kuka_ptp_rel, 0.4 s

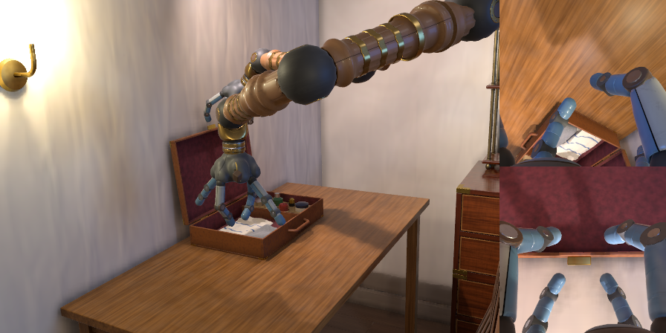R joints -54 75 88 90 125 56 103, 912 -144 1168, 63 -10 -77, 65 61 46, 84, tips 0 -52 179, 52 0 179, 0 52 179, -52 0 179. L joints 57 79 -108 102 -105 75 122, 648 318 999, 0 0 -100, 28 96 0, 35, tips 0 27 179, 146 0 157, 0 -27 179, -146 0 157. Torso joints 523. Base. Camera 44 1550 1484, 40 -88 -25, -91 -40 -5

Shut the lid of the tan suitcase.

R: PTP_REL {A1 2.53, A2 -2.22, A3 1.26, A4 -4.49, A5 2.20, A6 -3.21, A7 -0.18}
L: PTP_REL {A1 0.09, A2 0.01, A3 -0.01, A4 0.09, A5 -0.02, A6 -0.02, A7 0.01}
L: GRIP(34.9)
